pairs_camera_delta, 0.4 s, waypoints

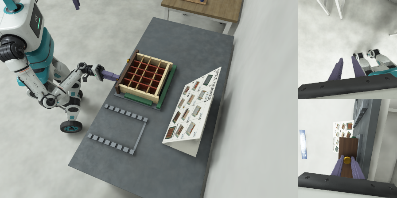R -195 -130 1200, 94 30 -18, 2 45 89, 29. L -512 -672 1349, 0 51 86, 8 86 -51, 34. Base. Camera 1021, 0 -51 -86

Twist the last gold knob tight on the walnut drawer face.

R: position x=+0 y=+0 z=+0 rotation rx=+35.0 ry=+11.5 rz=-6.3 grip=-3 | base forward=+0 left=+0 turn_left=+0.0
